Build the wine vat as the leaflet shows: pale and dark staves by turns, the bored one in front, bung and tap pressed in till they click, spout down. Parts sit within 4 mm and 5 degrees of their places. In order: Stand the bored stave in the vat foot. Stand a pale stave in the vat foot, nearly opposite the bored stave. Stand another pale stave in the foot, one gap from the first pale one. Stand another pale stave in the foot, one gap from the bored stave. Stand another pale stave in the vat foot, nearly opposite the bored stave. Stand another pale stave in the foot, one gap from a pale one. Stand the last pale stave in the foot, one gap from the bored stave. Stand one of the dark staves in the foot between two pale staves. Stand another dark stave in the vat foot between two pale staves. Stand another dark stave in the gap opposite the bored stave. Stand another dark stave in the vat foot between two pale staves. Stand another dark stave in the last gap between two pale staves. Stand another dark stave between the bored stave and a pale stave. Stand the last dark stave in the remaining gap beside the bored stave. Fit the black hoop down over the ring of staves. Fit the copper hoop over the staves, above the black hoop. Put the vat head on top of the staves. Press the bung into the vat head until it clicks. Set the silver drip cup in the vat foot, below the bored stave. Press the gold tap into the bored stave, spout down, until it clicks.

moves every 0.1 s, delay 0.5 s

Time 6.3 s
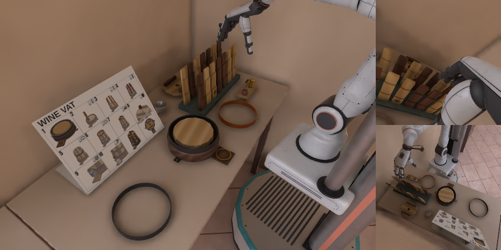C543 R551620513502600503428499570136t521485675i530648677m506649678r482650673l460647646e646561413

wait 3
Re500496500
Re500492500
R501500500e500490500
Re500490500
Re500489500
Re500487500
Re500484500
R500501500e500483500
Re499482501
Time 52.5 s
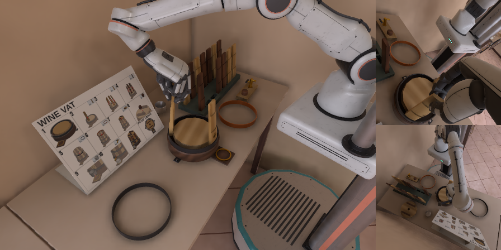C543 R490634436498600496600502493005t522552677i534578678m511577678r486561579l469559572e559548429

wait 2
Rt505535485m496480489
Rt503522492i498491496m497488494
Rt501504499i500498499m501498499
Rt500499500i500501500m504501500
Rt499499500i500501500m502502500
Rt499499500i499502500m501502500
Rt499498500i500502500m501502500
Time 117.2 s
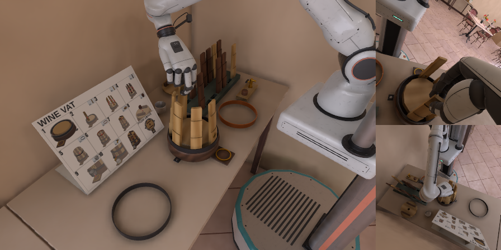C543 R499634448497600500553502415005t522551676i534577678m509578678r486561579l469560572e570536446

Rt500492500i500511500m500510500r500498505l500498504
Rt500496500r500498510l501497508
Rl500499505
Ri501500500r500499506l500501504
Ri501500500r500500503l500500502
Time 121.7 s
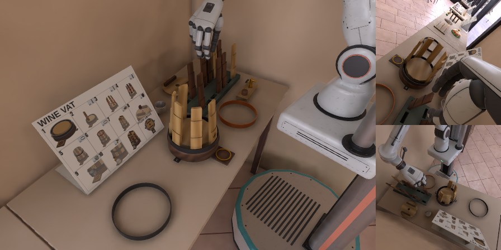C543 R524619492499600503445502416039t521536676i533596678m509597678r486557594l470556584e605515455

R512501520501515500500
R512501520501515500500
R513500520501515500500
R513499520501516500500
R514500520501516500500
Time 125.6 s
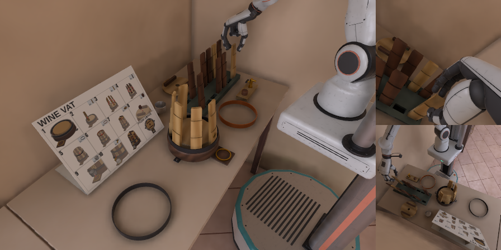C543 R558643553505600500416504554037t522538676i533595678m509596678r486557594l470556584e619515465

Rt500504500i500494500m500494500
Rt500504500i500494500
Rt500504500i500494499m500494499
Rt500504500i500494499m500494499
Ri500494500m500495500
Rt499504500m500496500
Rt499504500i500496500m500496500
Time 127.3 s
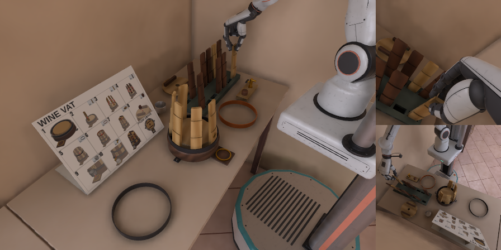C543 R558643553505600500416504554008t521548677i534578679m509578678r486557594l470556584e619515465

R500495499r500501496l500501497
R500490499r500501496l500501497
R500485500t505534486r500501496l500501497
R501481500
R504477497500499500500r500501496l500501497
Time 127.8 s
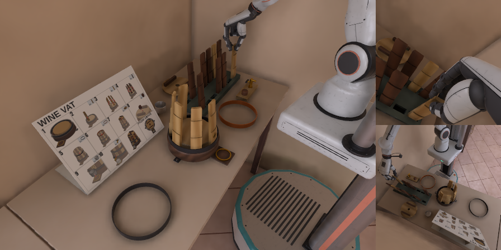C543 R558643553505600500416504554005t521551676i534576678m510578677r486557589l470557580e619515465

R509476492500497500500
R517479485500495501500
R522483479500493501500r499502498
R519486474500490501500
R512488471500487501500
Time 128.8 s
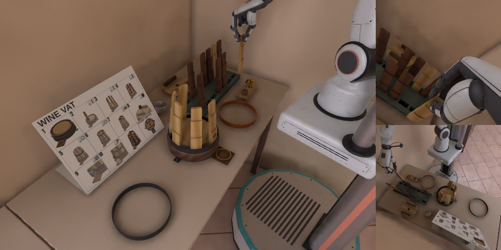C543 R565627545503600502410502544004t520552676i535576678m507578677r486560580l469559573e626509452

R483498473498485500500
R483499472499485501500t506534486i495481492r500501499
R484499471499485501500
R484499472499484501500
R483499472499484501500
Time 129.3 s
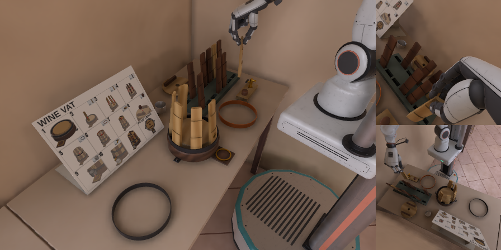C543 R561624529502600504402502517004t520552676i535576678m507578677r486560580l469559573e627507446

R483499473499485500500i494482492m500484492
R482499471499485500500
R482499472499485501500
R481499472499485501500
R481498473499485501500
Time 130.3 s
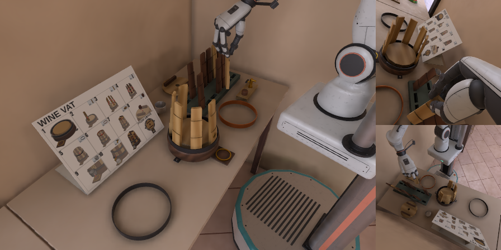C543 R543624498500600504408502461000t521554675i536574677m507577677r486561579l469559573e623507444

R484498472499485500500i493481492
R483499473499485501500
R483499473498485501500
R483499471498485501500
R483500470499485501500
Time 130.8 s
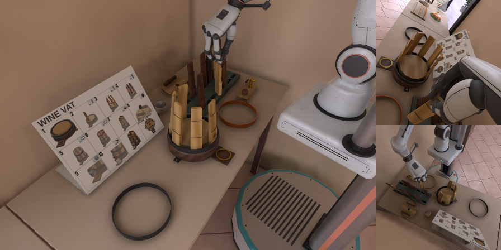C543 R533623483499600504423502436000t521554675i536574677m507577677r486561579l469559573e618508444

R484502469500486500500
R486504472500489500500
R488504476499491501500
R489503480499493501500
R490503483499495500500
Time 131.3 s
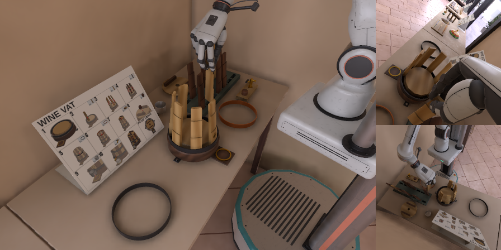C543 R524623468498600502445501417000t521554675i534574678m507577677r486561579l469559573e611510444

R493503487499497500500
R496501490499498501500
hold
R501499499
Rt504532487
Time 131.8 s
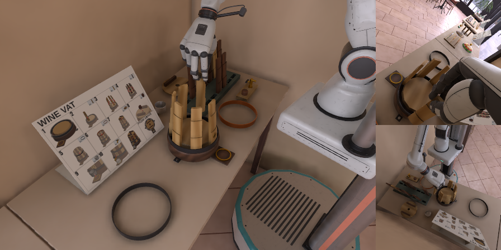C543 R516625453498600502463501407000t522554675i534574678m507576677r486561579l469559573e603512443

hold
R502499500
hold
R502499500
R503499501
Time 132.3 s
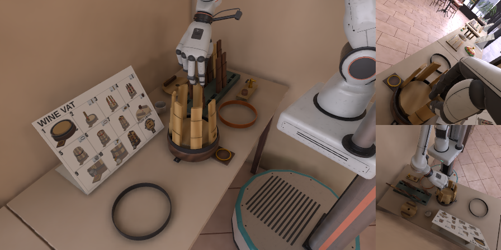C543 R513626449498600501467501406000t522554675i534574678m507576677r486561579l469559573e601513443

hold
hold
hold
R502499500500497500500t503531487i495480491
R503499500500493499500
R503499500500491499500
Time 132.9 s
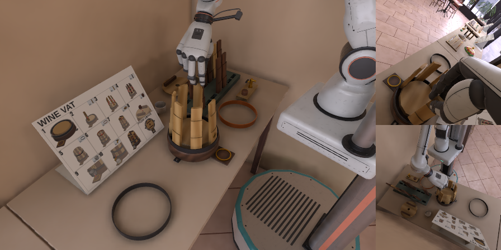C543 R514626449497600501467500406000t522554676i534574678m507577677r486561579l469559573e601513443

R503499500499490499500t503532487i492483491m500483491
R504498500499490499500
R504499500499490498500
R504499500499490498500t500530487i499488495
R504501500499490499500
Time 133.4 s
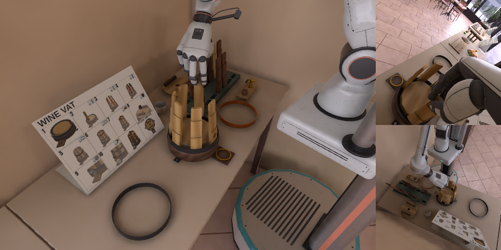C543 R514626449498600501473501404000t522554676i536571677m507577677r486561579l469559573e600514443

R504502500500492499500
R502503500
R502503499
R503503499t498529488m501482491
R503504500
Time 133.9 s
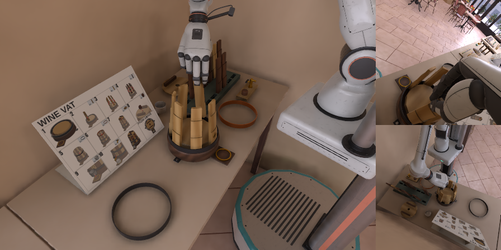C543 R516626449500600499492499400000t522556675i532569676m507577677r486561579l469559573e595516445

R502499500
Rm497483492
hold
hold
Rt498530487i496488495m498481490
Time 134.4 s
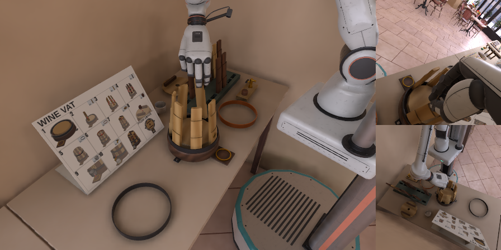C543 R517628449501600499497499400000t523556675i533568676m509577677r486561579l469559573e593517446

hold
hold
R501498501499499500500t498529488m501480489
R500498502499498500500
R499498502499496501500
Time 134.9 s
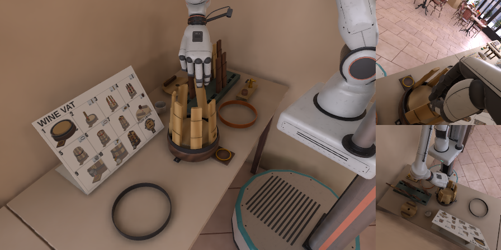C543 R517628449501600499497499400000t522556675i533568676m508578678r486561579l469559573e593517445

R498498502499495501500t497531487m497482491
R497499502499495501500
R496499502498495501500
R497498502499496501500m500479489
R499499502499497500500
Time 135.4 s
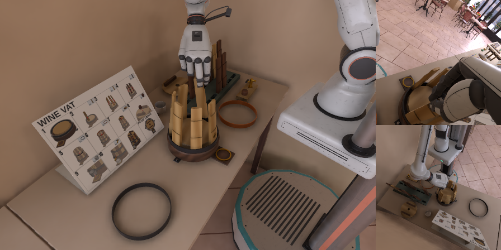C543 R516627450501600498499498400000t522555676i532568676m511577678r486561579l469559573e593518446

R500499501
Rt498532486m494482490
hold
Rm494481490
Rm495479489
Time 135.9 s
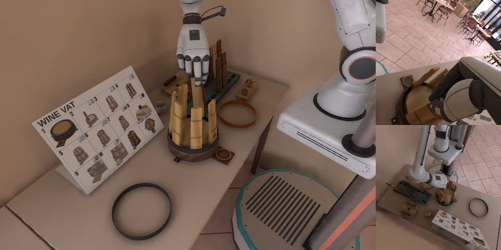C543 R514627451500600496508496400000t522555676i532568676m512578679r486561579l469559573e589520447

R501499500500503501500t499531487i497491496m497478488
R501499500500506501500t499529488m501476487
R502498500500508500500
R501498500500509500500
R501499500500509501500m502477486
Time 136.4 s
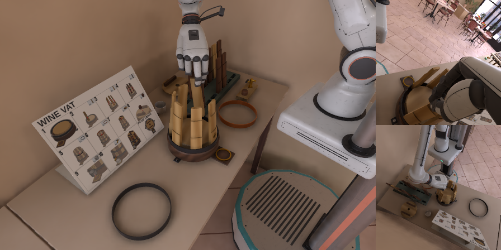C543 R514627451500600495509495401000t521556675i532565675m508579679r486561579l469559573e588521448

R501499499500508501500
R501498499500507501500
R501500499500506501500t498530487m498479488
R502502500501504501500
R502499500500500500500
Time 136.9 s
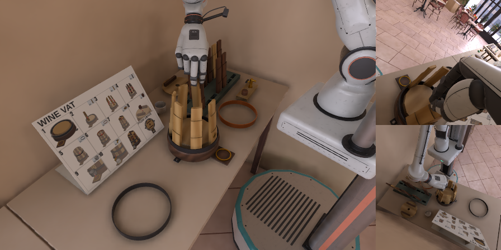C543 R513627451499600495496495400000t521557676i531565675m505577678r486561579l469559573e591519448

R501498500500499500500m502476486
hold
hold
Rt498530487m500477487
hold
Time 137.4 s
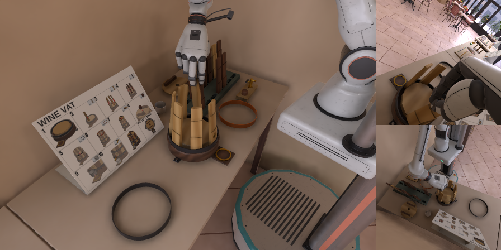C543 R513627450498600496486496401000t520557676i530565675m504577678r486561579l469559573e594517447

Rt497528489m500478488l500500499
R503497500t497522492i500494498m502481490
R505496500500498501500t497517494i500496498m503483491
R506497499500495501500t497514495i500498499m502486493
R506498499500494501500t496513495i500500499m499488494
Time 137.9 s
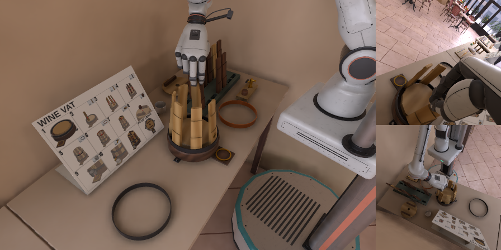C543 R513627450498600496486496401000t521556676i530565675m506577678r486561579l469559573e594518447

R506499499501493501500t497512496m499489495
R507499499501493501500i500500501
R507499499500493501500t497511497i500500501m499489495
R507499499500493501500
R507499498500493501500t498511496m499490495
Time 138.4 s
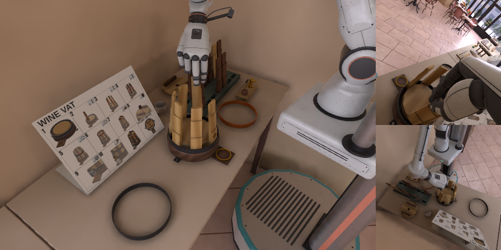C543 R514627450497600496491496400000t521555677i532565675m509578679r486561579l469559572e594517447

R507499498500493501500
R506499499501494501500t498510497
R504498499501496501500t498510497
R503498499500498500500m499489495
hold
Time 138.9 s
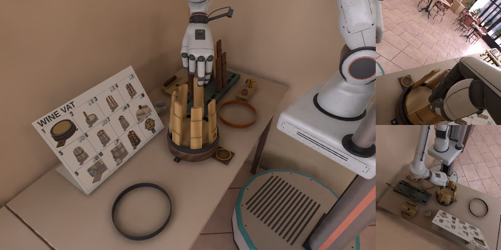C543 R517627450495600496505496400000t521554677i532566676m509578679r486561579l469559572e594517446

hold
hold
R501499501500501500500
R501499501501503501500
R501499500502506501500
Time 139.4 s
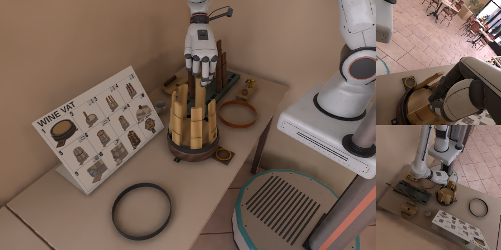C543 R519626449494600497513497401000t521554677i532566676m509578679r486561579l469559572e594517445

R502498500502507500500
R501498500502506500500
R500498500502506501500
R501500499501505501500
R502501500
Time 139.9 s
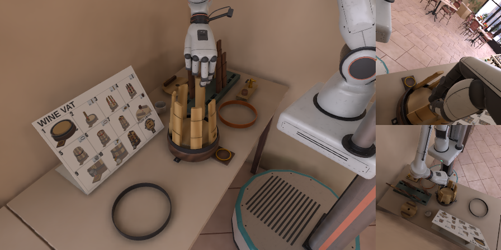C543 R519627449494600498509498400000t521554677i532566676m509578679r486561579l469559572e595517445

R502503500500501501500
R502505500
R502505499
R502504499
R502504499501500501500
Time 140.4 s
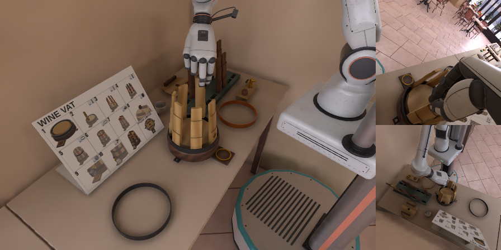C543 R518627449494600501499501400000t521554677i532566676m509578679r486561579l469559572e598515444

R501504500
R501503500
hold
Rt499510497i500501500m499489494
hold
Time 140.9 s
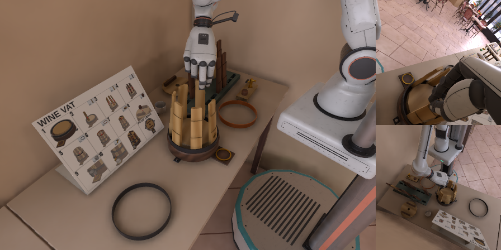C543 R518630449493600501498501400000t521554677i532566676m509578679r486561579l469559572e597515444

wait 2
R502500500499499501500
R503502500499498501500
R503503500
R502503500499499500500
R502502500
R501502500
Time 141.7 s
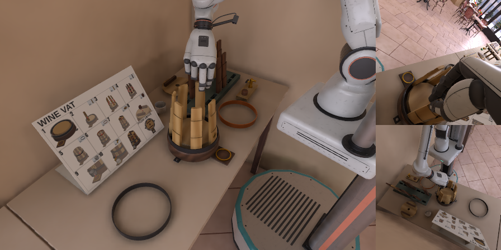C543 R518631449493600502498502400000t521554677i532567676m509578679r486561579l469559572e597515444

R501502500
R502499500
R502498500
hold
hold
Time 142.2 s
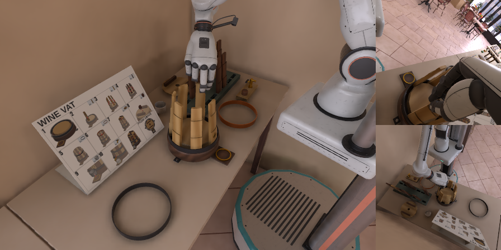C543 R519633449492600500501500400000t521554677i532567676m509578679r486561579l469559572e596516445

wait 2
Rt499509497m499491495
Rt500504499m500496498
Rt500499500m500501500
Ri500501500
Rt500498500i500503500m500501500
Rt500498500i500504500m500502500
Rt500496500i500506501m500504500r500500501l500500501
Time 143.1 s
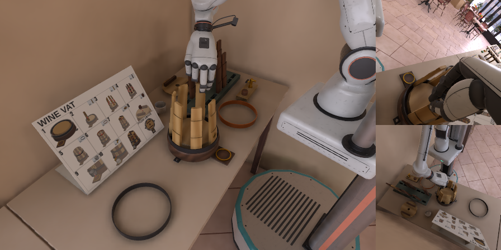C543 R519633449492600500500500400000t522554677i532567676m509577678r486561579l469559572e596516445

Rt500491499i501516501m500509499r500499502l500499502
Rt500489499i501516501m500511499r500497508l501497507
Rt500493500i501515501r500498506l502496507
Ri501508501r500498509l501498507
Rr500499506l501500505
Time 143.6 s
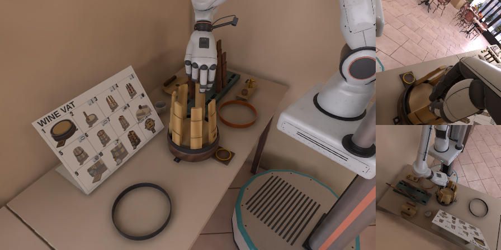C543 R519633449492600500500500400003t522551677i532570676m509580679r486561579l469559572e596516445

Ri500502500r500499506l500501504
R502497500t499497500i500505500m500503500l501500503
R502493500r500500502
R502489500
R502485500
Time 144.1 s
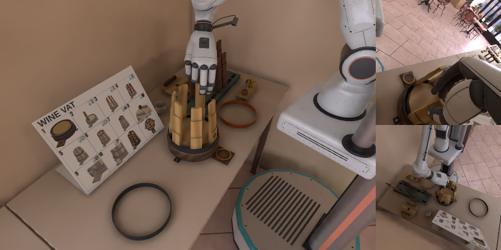C543 R519633449492600500500500400029t522540677i534590678m509592678r486557589l469555581e596516445

R503483500
R503483500
R503485500
R502487500
R502490501
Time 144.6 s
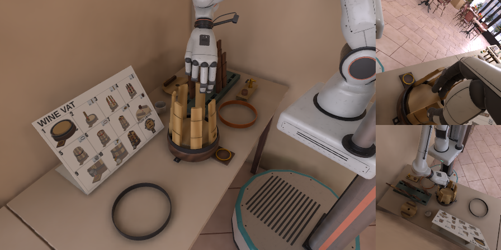C543 R519630449492600500501500400036t521538677i534595678m509595678r486557593l470555584e597515444

R502493501
R502495500
hold
hold
hold
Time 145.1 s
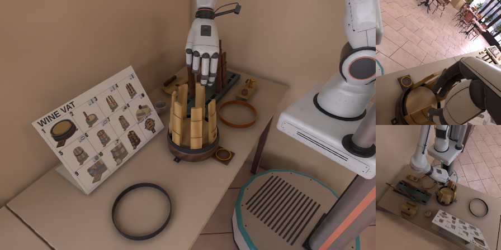C543 R520622449492600500501500400036t521537677i534595678m509595678r486557593l470555584e601513443

Ri500501501
Rt500491502i499512503m499491494
Rt500473503i496528503m498474473
Rt501459501i494542500m499470450
Rt501459497i491535497m500481446
Rt501473495i492523494m502494459
Ri494510496
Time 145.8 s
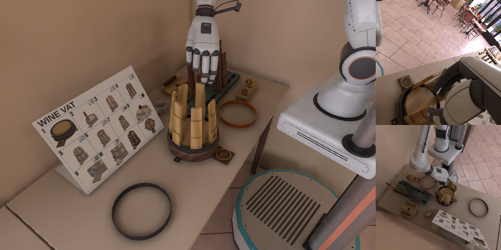C543 R520621449492600500500500400036t521538677i534596678m509595678r486557593l470555584e602513442

Rm501499491
Rm500499497
hold
Rt499500500
hold
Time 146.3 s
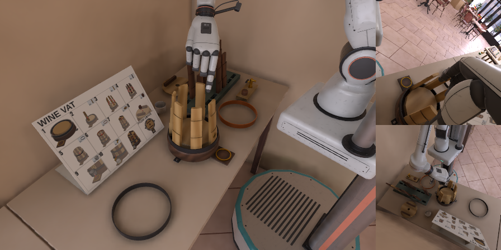C543 R520621449492600500500500400093t522489677i524643678m508563614r486557593l470555584e602513442

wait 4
R502499504500502500500t500502501i500498501
R503499509500505500500t500507501i500494502
R504498514500508500500t500507502i500490503m500500499
R504498517500510499500t500504501i500494501m500501500
R504497522500513499500t500506500i500494500m500501500
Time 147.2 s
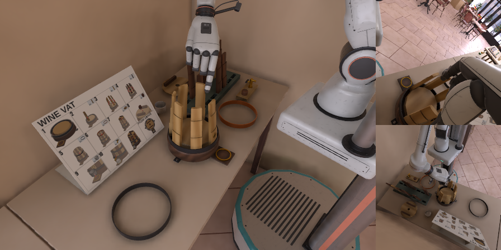C543 R520621449492600500500500400099t521484675i521648676m509562606r486557593l470555584e602513442

R504497525500514499500t500509499i500495499m500500501
R505497527500515500500i500490500
R505498527501516500500i500489500
R505497527501516499500t500503499i500487500
R505497527501516499500t500509500i500488500m500500499
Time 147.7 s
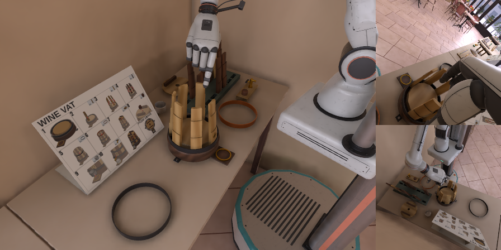C543 R521620455493600501487500401088t521491677i522639678m509562605r486557594l470555584e603512444

R505497527501515499500t500513500i500488500
R505498526501515499500t500511500i500494500
R505497526501516499500t500511500i500492500
R506497525501516499500t500511500i500493500
R507496526501515499500t500511500i500488500
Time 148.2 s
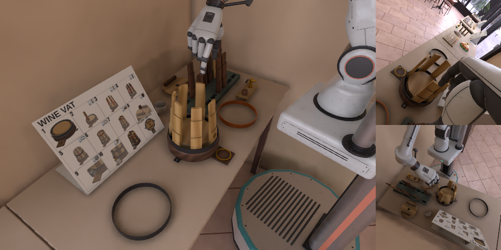C543 R522619470496600502458500409069t521502677i522622678m509562606r486557594l470555584e607512447

R507497527501515499500t500510500i500488500
R506498527501516500500t500510500i500495500
R505499527501516500500t500510500i500495500
R505500527501515500500t500501499i500495499
R504501526501515500500t500499500i500498500
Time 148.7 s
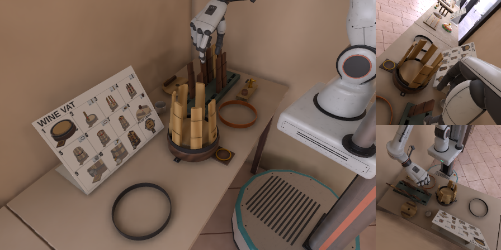C543 R524618484499600503433501425043t521521677i522608678m509562605r486557594l470555584e611511449

R504501526501516499500t500499500
R505501526501516499500t500506499i500496499m500500499r500500499l500500499
R504502526501515500500t500502500i499499500m500500501r500500501l500500501
R504502527502516500500t500501500i499499500m500500501r500500501l500500501
R503501528502516500500t500504500i500496500m500500499r500500499l500500499
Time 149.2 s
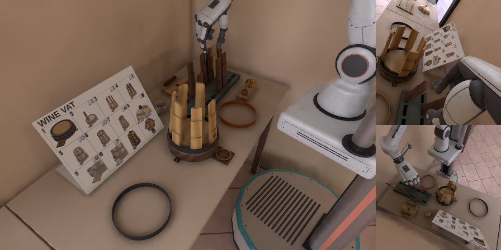C543 R526618499501600503415502448026t521532676i522597678m509562605r486557594l470555584e613511451

R504501527501515500500t500499500i500499500m499500500r499500500l500500499
R504502526501515500500t500504499i500496499m500500499r500500499l500500499
R503503526501515499500t500499500i500503500m500500501r500500501l500500501
R503501526502516499500
R503500528502516500500t500499501
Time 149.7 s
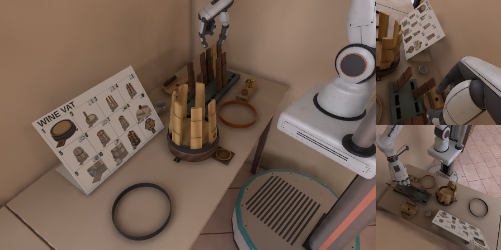C543 R528620515503600502403503477024t521534676i521597678m509562605r486557594l470555585e614511453

R504500528502515500500
R505501528501515500500
R504502527501516500500
R504502527501516499500
R504505526501515499500
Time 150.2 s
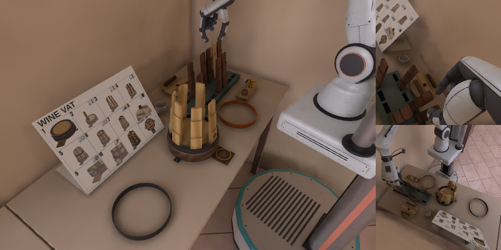C543 R529621530505600501400505506022t521536676i522596678m509562605r486557594l470555585e614513457

R504509526502515500500t500501500i499500500
R504518522502513500500t500504500i500498500m500500499r500500499l500500499
R503525518502511499500t500501500i499499500m500500501r500501500l501500500
R502528509501506499500t500503500i500498500m500501500r500500499
R502528501501502500500t500499500i500499500m500500501r500500501
